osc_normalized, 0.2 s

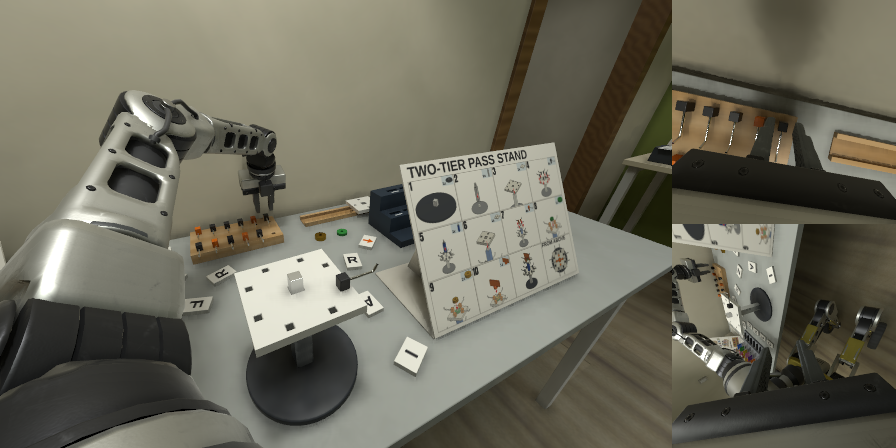R 304 -108 1012, -17 68 -71, 18 -69 -71, 36. L 409 718 829, 9 32 -94, 96 -27 0, 26. Base. Head 48 29. Camera 101 68 1156, 58 65 -49, 74 -67 0

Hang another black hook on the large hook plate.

[0.000, 0.000, 0.000, 0.000, 0.000, 0.000, 0.35, -0.001, 0.002, -0.004, 0.000, 0.000, 0.000, 0.53, 0.000, 0.000, 0.000, 0.000, 0.000]
